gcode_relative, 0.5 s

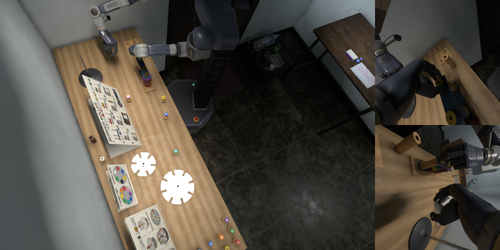R 583 -8 134, 25 44 -86, -86 50 0, 32, tips 15 23 124, 24 70 125, 6 71 126, -10 40 66, -22 39 60. L 397 23 139, 0 -1 -100, -39 92 -1, 17, tips 15 -30 125, 24 -61 125, 6 -63 125, -10 -43 55, -22 -42 51. Base. Camera 304 948 1393, -14 -34 -93, -99 6 13

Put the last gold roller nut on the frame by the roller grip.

T1 G91 G1 X0.0 Y0.0 Z0.0 A0.0 B0.0 C0.0 S32.2
T2 G91 G1 X-0.1 Y-0.8 Z10.3 A0.4 B0.1 C46.2 S33.6
T2 M100 (thumb) -0.5 9.5 0.6
T2 M100 (index) 0.2 -10.7 0.3
T2 M100 (middle) 0.0 -7.6 0.5
T2 M100 (ring) 0.3 1.4 3.9
T2 M100 (little) -0.1 0.7 2.2
